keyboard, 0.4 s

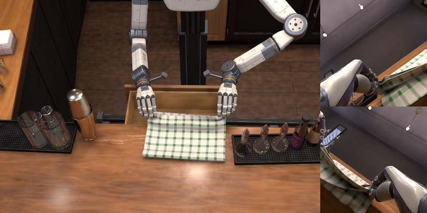R -123 1362 1010, 16 56 -81, 11 -83 -55, 0, tips 16 35 125, 22 49 125, 5 50 126, -12 47 121, -28 49 109. L 155 1337 986, -18 56 -81, 13 83 55, 0, tips 14 -38 126, 20 -52 126, 2 -51 127, -13 -47 122, -27 -49 109. Base. Camera 2453, -5 79 61, 100 7 0

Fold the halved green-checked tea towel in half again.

R> a1 f20 w7 L> f9 w4
